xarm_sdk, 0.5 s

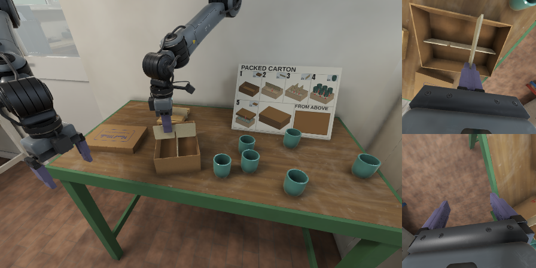R 228 -199 133, 0 0 -100, -73 69 0, 94. L 129 85 140, 0 0 -100, 98 -21 0, 2. Base. Camera 679 31 484, -78 25 -57, 32 95 -2
right.set_servo_cartesian([227.8, -199.2, 132.6, -179.9, -0.2, -133.3])
right.set_gripper_position(850)
left.set_servo_cartesian([129.2, 84.9, 140.2, -179.8, 0.1, 78.0])
left.set_gripper_position(17)
base.move(0.0, 0.0, 0.0)

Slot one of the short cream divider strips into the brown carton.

right.set_servo_cartesian([227.5, -198.8, 132.5, -179.9, -0.2, -133.3])
left.set_servo_cartesian([136.9, 84.8, 137.0, -180.1, 0.1, 78.4])
left.set_gripper_position(0)
base.move(-0.2, -0.2, 0.0)
